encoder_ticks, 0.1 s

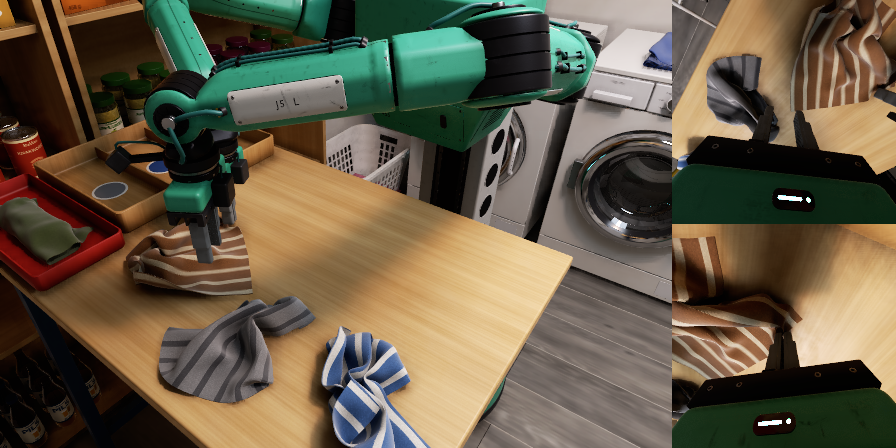R joints 110 33 -121 109 -80 63 -52, 550 -129 22, 3 5 -100, -86 -51 -6, 2. L joints 108 10 -111 68 113 -80 -1, 694 22 114, 1 0 -100, -81 -59 -1, 31. Torso joints 555. Base. Camera 995 529 551, -61 -54 -58, -66 75 -1
3305,2419,672,3284,1140,2764,1461,2,3273,2163,781,2822,3330,1135,2032,31,555,0,0,2048

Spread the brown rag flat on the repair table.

3302,2434,675,3294,1127,2746,1452,0,3276,2185,769,2900,3319,1166,2171,31,554,0,0,2048
